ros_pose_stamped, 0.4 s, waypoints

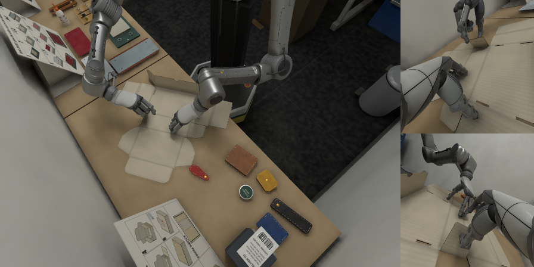R 681 -61 870, -3 45 -89, -4 89 45, 39, tips 13 12 129, 16 88 129, 6 47 80, -11 43 71. L 631 84 818, -6 -14 -99, -81 58 -3, 104, tips 9 8 133, 25 -112 135, 7 -113 135, -11 -113 131. Base. Camera 968 371 1654, -34 -22 -91, -44 90 -5
right_pose: {position: {x: 0.6811, y: -0.0608, z: 0.8698}, orientation: {x: 0.024, y: -0.972, z: -0.231, w: 0.012}}
right_gripper: {position: 0.0391}
right_thumb: {thumb_x: 0.0128, thumb_y: 0.0123, thumb_z: 0.1292}
right_index: {index_x: 0.0158, index_y: 0.0879, index_z: 0.1293}
right_middle: {middle_x: 0.0064, middle_y: 0.0473, middle_z: 0.0802}
right_ring: {ring_x: -0.0108, ring_y: 0.0435, ring_z: 0.0713}
left_pose: {position: {x: 0.6315, y: 0.0840, z: 0.8181}, orientation: {x: 0.454, y: -0.887, z: 0.050, w: 0.062}}
left_gripper: {position: 0.1037}
left_thumb: {thumb_x: 0.0092, thumb_y: 0.0076, thumb_z: 0.1328}
left_index: {index_x: 0.0249, index_y: -0.1124, index_z: 0.1349}
left_middle: {middle_x: 0.0066, middle_y: -0.1128, middle_z: 0.1352}
left_ring: {ring_x: -0.0114, ring_y: -0.1134, ring_z: 0.1313}
base: {forward: 0.0000, left: 0.0000, turn_left: 0.000}

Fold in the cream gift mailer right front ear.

right_pose: {position: {x: 0.6416, y: -0.1318, z: 0.8944}, orientation: {x: -0.022, y: -0.968, z: -0.250, w: 0.029}}
right_gripper: {position: 0.0610}
right_thumb: {thumb_x: 0.0103, thumb_y: -0.0033, thumb_z: 0.1335}
right_index: {index_x: 0.0165, index_y: 0.1051, index_z: 0.1353}
right_middle: {middle_x: 0.0064, middle_y: 0.0473, middle_z: 0.0808}
right_ring: {ring_x: -0.0108, ring_y: 0.0435, ring_z: 0.0719}
left_pose: {position: {x: 0.6277, y: 0.0841, z: 0.8032}, orientation: {x: 0.453, y: -0.888, z: 0.038, w: 0.076}}
left_gripper: {position: 0.0891}
left_thumb: {thumb_x: 0.0097, thumb_y: 0.0061, thumb_z: 0.1332}
left_index: {index_x: 0.0249, index_y: -0.1125, index_z: 0.1348}
left_middle: {middle_x: 0.0065, middle_y: -0.1067, middle_z: 0.1373}
left_ring: {ring_x: -0.0113, ring_y: -0.1133, ring_z: 0.1313}
base: {forward: 0.0000, left: 0.0001, turn_left: 0.000}
